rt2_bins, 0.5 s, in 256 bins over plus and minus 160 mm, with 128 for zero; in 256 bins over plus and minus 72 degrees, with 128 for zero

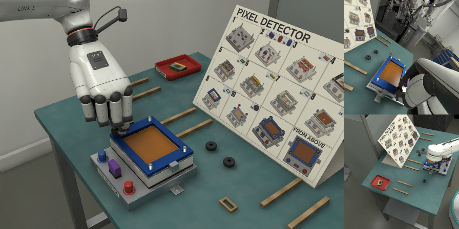R 493 10 100, 1 0 -100, -32 -95 0, 5, tips 22 47 176, 23 84 177, 9 62 99, -14 59 88, -30 57 79. Base. Camera 68 -517 611, 61 52 -59, 64 -77 -2

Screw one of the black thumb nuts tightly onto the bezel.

0 127 128 127 128 128 102 253 128 128 128 128 128 128 128 128 128 128 128 128 128 128 128 128 128 128
